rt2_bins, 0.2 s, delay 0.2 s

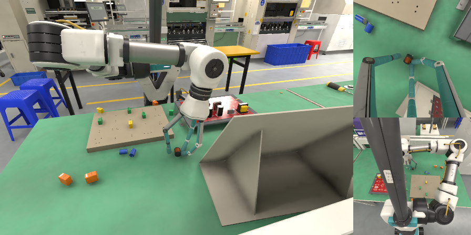R 568 -24 -7, -4 -21 -98, 18 96 -21, 22, tips 0 -42 200, 5 1 197, -5 1 197. Base. Camera 982 -176 398, -81 26 -53, 30 95 0

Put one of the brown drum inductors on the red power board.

0 128 128 128 128 128 128 230 128 130 128 126 128 129 129 127 128 128 128 128
